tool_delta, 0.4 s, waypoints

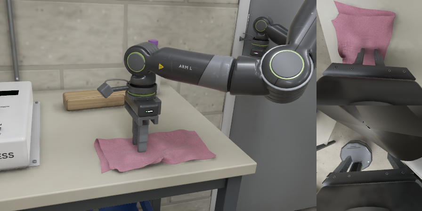R 418 352 1281, 0 100 0, 45 0 90, 110. L -24 373 692, 0 100 0, -36 0 93, 29. Camera 1207, 2 37 93, 100 -6 0

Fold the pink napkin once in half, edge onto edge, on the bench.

R500500500500500500500 L496514502500500506501
